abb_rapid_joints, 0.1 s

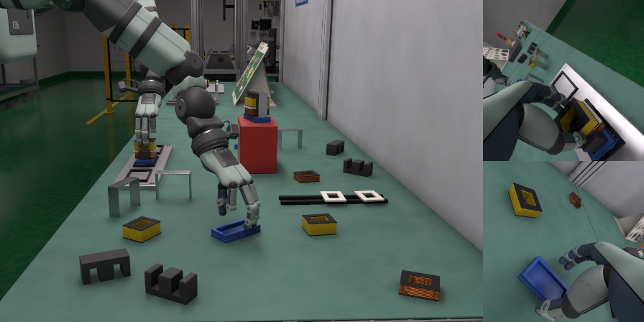R joints 94 27 33 59 44 9 6, 608 -408 34, 0 0 -100, 60 -80 0, 60, tips 13 4 104, 20 76 105, 6 76 105, -8 33 55. L joints 109 17 30 109 -4 -6 -95, 397 25 70, 0 -1 -100, 2 100 -1, 37, tips 13 -14 104, 20 -64 105, 4 -64 105, -9 -36 47. Torso joints 839. Base. Camera 577 -1198 342, 5 96 -26, 100 -5 1
T_ROB_R: MoveAbsJ [93.5,27.0,33.1,59.5,43.9,9.3,6.3], vmax, fine, tool0;
T_ROB_R: g_MoveTo 59.9;
T_ROB_R: Set_thumb [13.1,3.6,104.3];
T_ROB_R: Set_index [19.8,76.0,105.1];
T_ROB_R: Set_middle [5.6,76.2,105.2];
T_ROB_R: Set_ring [-8.2,33.5,55.1];
T_ROB_L: MoveAbsJ [108.5,16.8,29.9,108.9,-3.8,-6.3,-95.4], vmax, fine, tool0;
T_ROB_L: g_MoveTo 37.0;
T_ROB_L: Set_thumb [12.7,-14.2,104.4];
T_ROB_L: Set_index [19.9,-63.8,105.2];
T_ROB_L: Set_middle [4.5,-63.9,105.3];
T_ROB_L: Set_ring [-8.7,-35.5,47.3];
Set_torso [838.7];
Set_base [0.0,0.0,0.0];

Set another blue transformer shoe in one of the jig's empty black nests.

T_ROB_R: MoveAbsJ [91.9,26.4,33.0,57.6,43.0,8.9,6.2], vmax, fine, tool0;
T_ROB_R: g_MoveTo 51.4;
T_ROB_R: Set_thumb [13.1,9.6,104.3];
T_ROB_R: Set_index [19.8,70.0,105.1];
T_ROB_R: Set_middle [5.6,71.2,105.2];
T_ROB_R: Set_ring [-8.3,33.6,55.0];
T_ROB_L: MoveAbsJ [108.4,16.8,29.8,108.8,-3.8,-6.3,-95.4], vmax, fine, tool0;
T_ROB_L: g_MoveTo 22.5;
T_ROB_L: Set_thumb [13.2,-21.2,103.4];
T_ROB_L: Set_index [19.4,-59.8,104.7];
T_ROB_L: Set_middle [5.0,-60.4,104.3];
T_ROB_L: Set_ring [-8.7,-35.2,48.1];
